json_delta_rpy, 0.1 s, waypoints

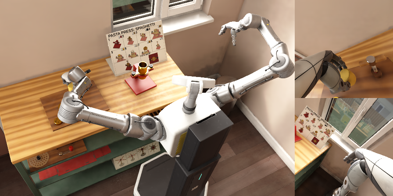R 385 -543 348, 0 0 -100, 100 0 0, 104, tips 9 -10 133, 25 112 135, 7 113 135, -11 113 131. L 682 417 102, 0 0 -100, -96 -29 0, 39, tips 14 -23 134, 26 -78 135, 7 -78 135, -11 -44 64. Base. Camera -575 711 1554, 51 -36 -78, -51 -86 6

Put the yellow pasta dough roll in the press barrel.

{"right": {"position": {"x": -0.5, "y": -0.4, "z": 0.0}, "rotation": {"roll": 0.0, "pitch": -0.1, "yaw": 0.0}}, "left": {"position": {"x": -34.2, "y": -37.8, "z": 30.0}, "rotation": {"roll": 0.3, "pitch": 0.1, "yaw": 1.2}, "grip": 0.24, "thumb": {"thumb_x": 1.0, "thumb_y": -13.2, "thumb_z": -2.0}, "index": {"index_x": -0.5, "index_y": 6.2, "index_z": -1.1}, "middle": {"middle_x": -0.2, "middle_y": 7.5, "middle_z": -2.0}, "ring": {"ring_x": 0.0, "ring_y": -1.0, "ring_z": -3.0}}, "base": {"forward": 0.0, "left": 0.3, "turn_left": 0.0}}
